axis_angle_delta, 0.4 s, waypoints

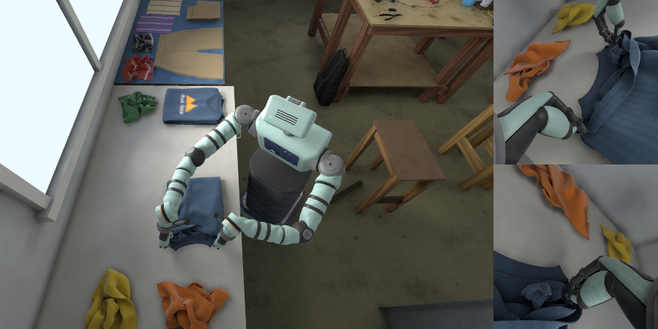R 738 -176 831, -19 -15 -97, 94 27 -23, 0, tips 12 33 104, 18 44 105, 4 41 104. L 600 -8 831, -34 -28 -90, -92 -12 38, 0, tips 9 -44 101, 16 -29 100, 2 -47 106. Base. Camera 820 209 1932, -46 -26 -85, -58 81 6

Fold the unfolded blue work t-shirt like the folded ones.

right position: 0.0 0.0 0.0; gripper: 2.6; thumb: 0.0 -1.4 0.1; index: 0.0 1.6 0.0; middle: 0.0 1.8 0.1
left position: 0.0 0.0 0.0; gripper: 2.5; thumb: 0.4 2.6 0.4; index: 0.1 -2.6 0.6; middle: 0.2 -1.3 -0.1
